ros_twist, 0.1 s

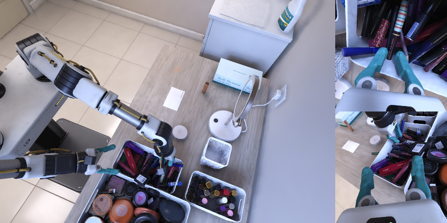R 485 -57 942, 72 52 -46, 59 -81 0, 72. L 654 33 837, 24 -15 -96, -97 -2 -24, 14. Camera 675 -181 1640, -11 47 -88, 93 36 7

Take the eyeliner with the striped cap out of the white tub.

right_twist: {linear: {x: 0.000, y: 0.000, z: 0.000}, angular: {x: 0.00, y: 0.00, z: 0.00}}
right_gripper: {position: 0.072}
left_twist: {linear: {x: -0.005, y: 0.000, z: -0.024}, angular: {x: 0.00, y: 0.00, z: 0.00}}
left_gripper: {position: 0.014}
